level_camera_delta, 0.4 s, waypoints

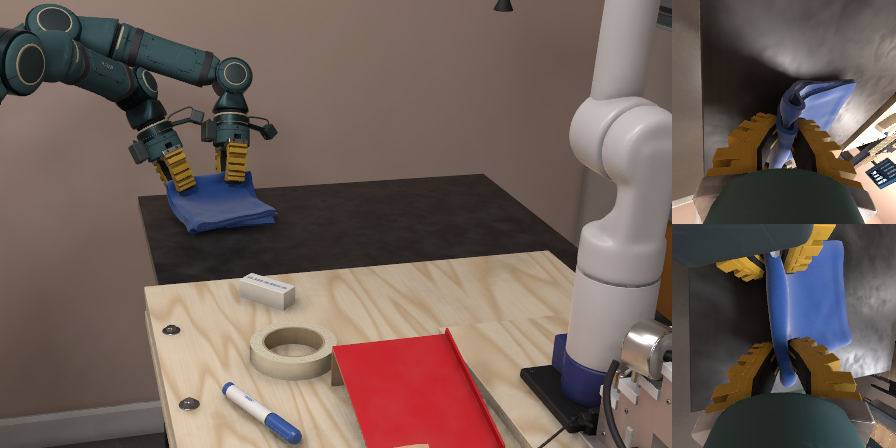R -270 600 1675, 46 85 -25, 44 -46 -77, 9. L -183 599 1720, 3 87 -50, 44 -46 -78, 9. Camera 629, 1 37 93, 100 -3 0

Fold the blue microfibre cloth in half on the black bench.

R496508507500500500499 L497509507500500500499
